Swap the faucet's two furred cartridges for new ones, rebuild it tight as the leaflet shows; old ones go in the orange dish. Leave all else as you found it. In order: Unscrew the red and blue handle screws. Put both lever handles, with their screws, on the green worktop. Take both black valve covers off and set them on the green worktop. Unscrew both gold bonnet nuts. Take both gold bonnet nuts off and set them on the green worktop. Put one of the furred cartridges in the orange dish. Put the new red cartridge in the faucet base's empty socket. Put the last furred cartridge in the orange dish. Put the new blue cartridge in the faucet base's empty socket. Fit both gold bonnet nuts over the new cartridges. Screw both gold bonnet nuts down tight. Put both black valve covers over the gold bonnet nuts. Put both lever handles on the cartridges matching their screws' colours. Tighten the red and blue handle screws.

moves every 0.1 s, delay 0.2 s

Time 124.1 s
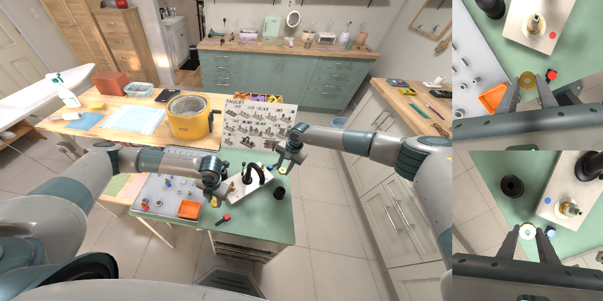C549 R574679369500600501427500569039e621577305 L488679325500600500588500453037e403604328 E510548

R500537499 L500539499
R500534499 L499534499
R501523499 L499523499
R500512499 L500511499
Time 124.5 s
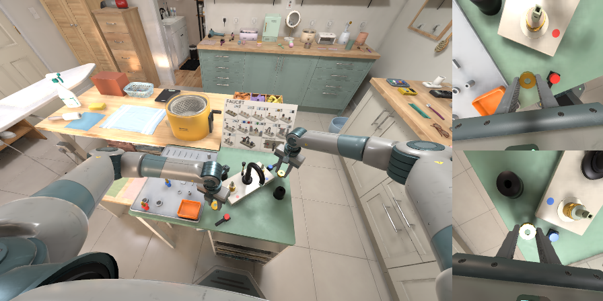C549 R575689369500600500427500569039e617584305 L488690325500600500588500453037e404609325 E510548

hold
R500501499500500500515 L500502499500500500517
hold
hold
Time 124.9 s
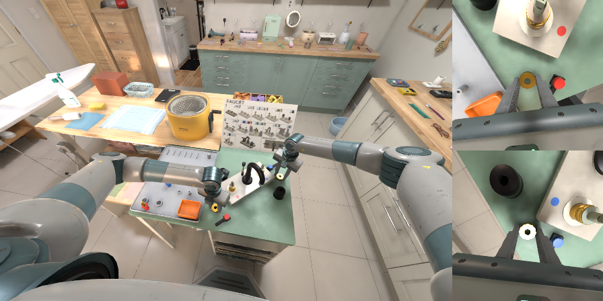C549 R575694369500600501427500569039e616586306 L488694325500600500588500453037e404611324 E510548

L500499499
R500493499 L500493499
R501483498 L499483500
R506466498e510478501 L503465504500503500474
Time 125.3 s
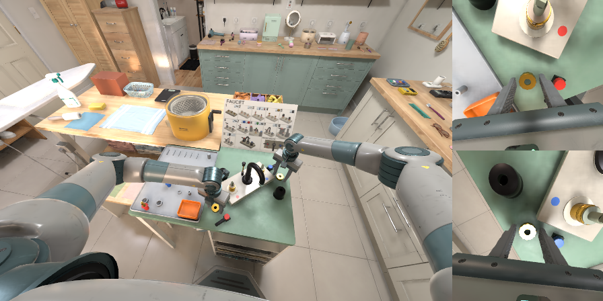C549 R575694369500600500427500569054e616586305 L488694325500600500588500453054e404611324 E510548

R514447498 L510444510500508500500
R527440497 L520432520500514500500
R543446494 L530434530500520500500e529457534
R554461492 L537446537500525501500
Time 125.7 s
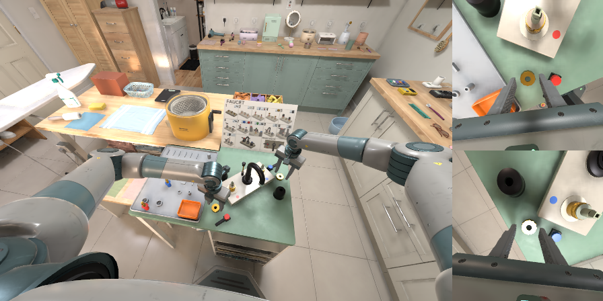C549 R579680369500600501427500569054e623577304 L491679328501600500585499447054e406603329 E510548

R560475490 L541461541500527501500
R556486490 L538477537500526500500
R546493491 L531492531500522500500
R530497494 L520502521500516499500
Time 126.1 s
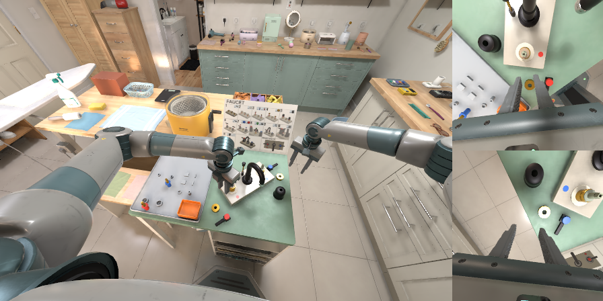C549 R595670366500600501427499569054e634570295 L501665340500600500568500427028e418591339 E510548

R515498496 L509507511
L502507504
L499505500
L499502499501500500500
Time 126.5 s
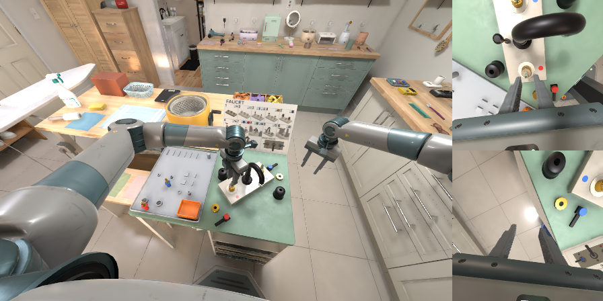C549 R605669365500600501427499569054e637569292 L508666347500600499554499416028e423590340 E510548

R500499499
hold
hold
hold
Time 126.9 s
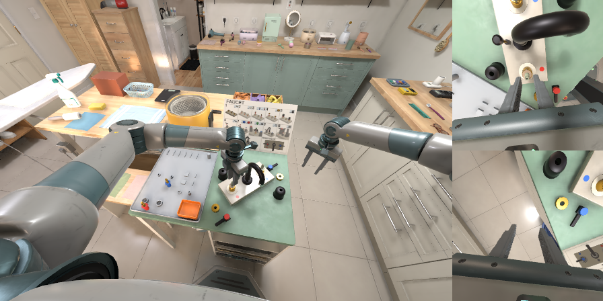C549 R605669365500600500427500569054e638569292 L508667347500600500554500416028e424591340 E510548

hold
R498499499
L498499499
R498499499
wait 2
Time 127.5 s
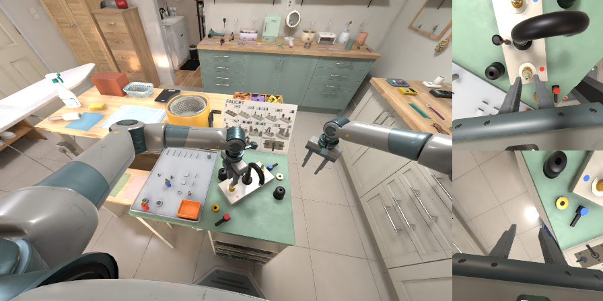C549 R605669365500600500427500569054e637569292 L508667347500600500554500416028e424591340 E510548

hold
L499508499
L499516499
L499518499
L499513499
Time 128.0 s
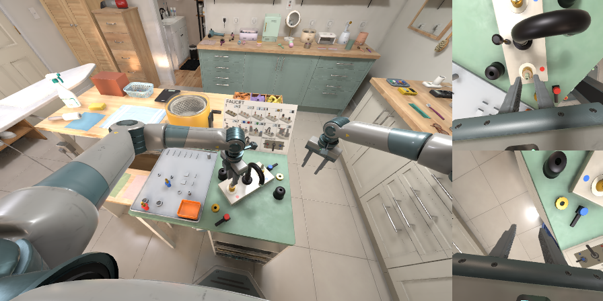C549 R605669365500600500427500569054e637569292 L508669347500600500554500416028e424592340 E510548

L500506499
L500502499500500500472
hold
hold
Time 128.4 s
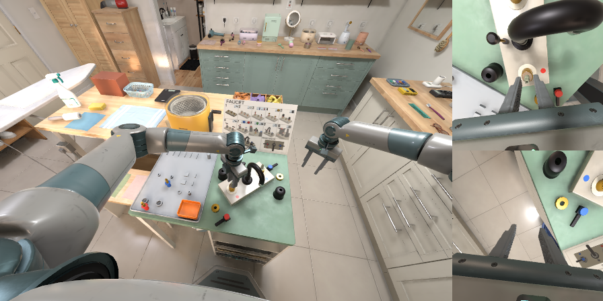C549 R605669365500600500427500569054e637569292 L508672347500600500554500416014e424594339 E510548

hold
L499497499
L499483499
L500468499
L500463499
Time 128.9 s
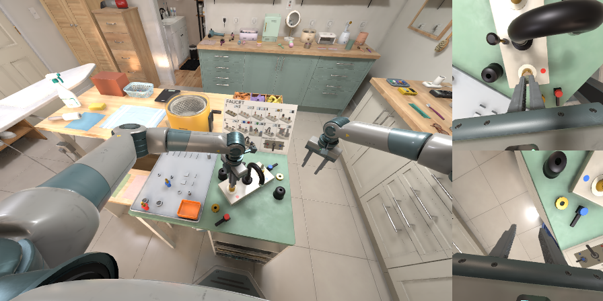C549 R605669365500600500427500569054e637569292 L508671347500600500554500416008e424593339 E510548

L498468499
L494478496
L487485494
L474490488
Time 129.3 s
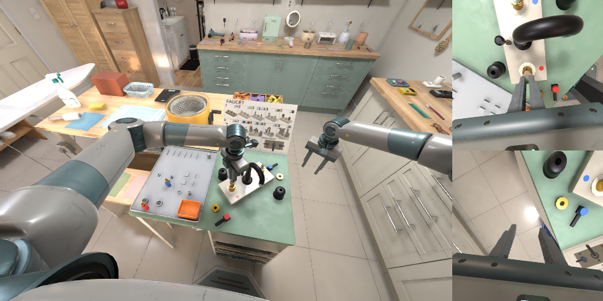C549 R605669365500600500427500569054e637569292 L508661347500600500554500416008e423588341 E510548

L461492483
L448493478
L438495474
L432496472
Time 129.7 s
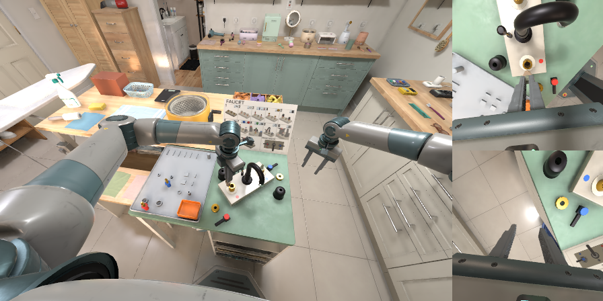C549 R605669365500600500427500569054e637569292 L497658342500600500554500416008e412586339 E510548

L430498471e434491472
L430501471e434490467
L433503471e435491463
L439503473e443490463
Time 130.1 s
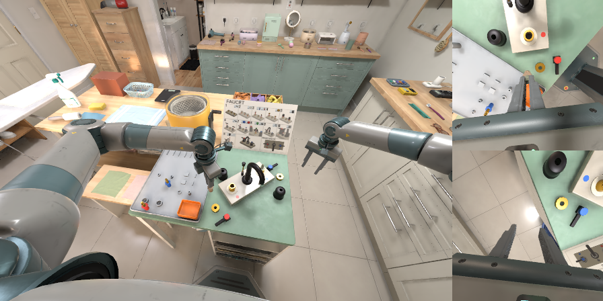C549 R605669365500600500427500569054e638569292 L477657334500600501554500416008e390584330 E510548

L448502476
L461503482
L472505486
R500499499 L485504492
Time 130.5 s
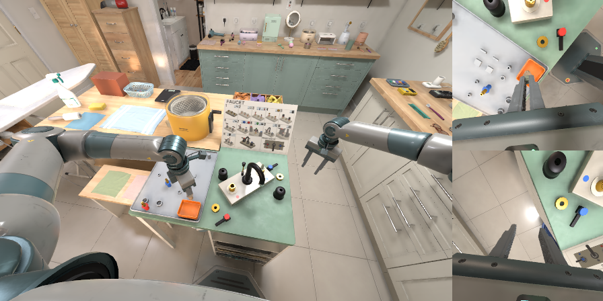C549 R605669365500600500427500569054e638569292 L458658326500600500554500416008e372581318 E510548

hold
hold
hold
hold
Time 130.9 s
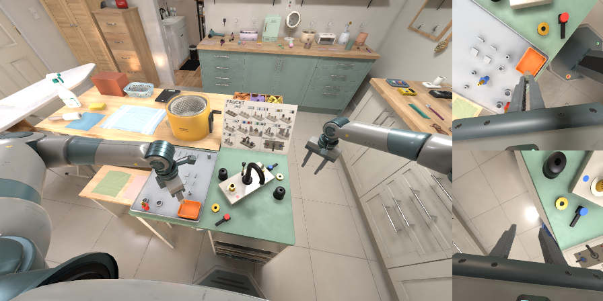C549 R605669365500600500427500569054e638569292 L452660324500600500554500416008e369581315 E510548

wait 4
L501512500
L501524501
L501534501
L500536500
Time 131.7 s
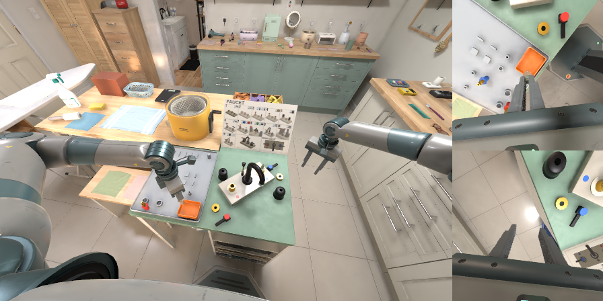C549 R605669365500600500427500569054e638569292 L453663324500600499554500416008e369583315 E510548

L500537498
L500535497
L500526499e504511499
L500516499e503505501
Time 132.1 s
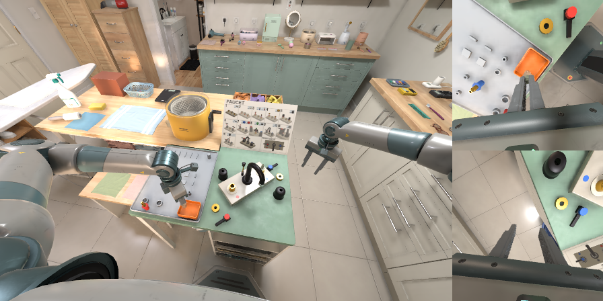C549 R605669365500600500427500569054e638569292 L453674324500600499554500416008e371589313 E510548

hold
L500502499500500499520
hold
hold
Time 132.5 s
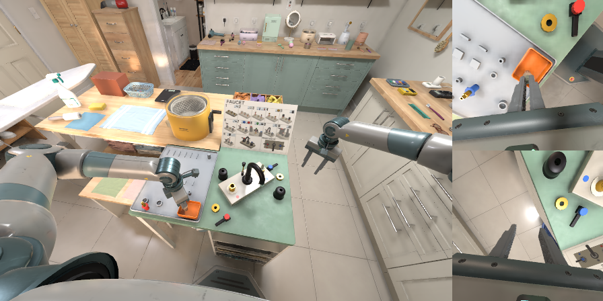C549 R605669365500600500427500569054e638569292 L453679324500600500554500416009e371590314 E510548

L500499499500500500500
L500497499
L501486499
L500476499
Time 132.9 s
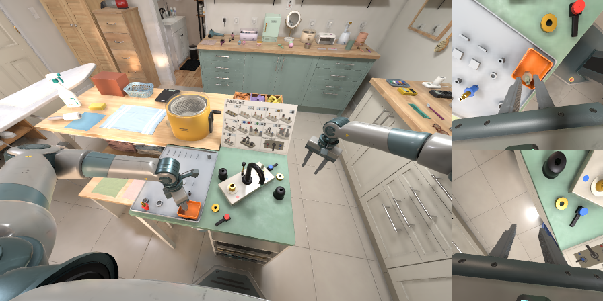C549 R605669365500600500427500569054e638569292 L453680324500600500554499416028e371590313 E510548

L495473500
L487478500
L473485500
L460489501
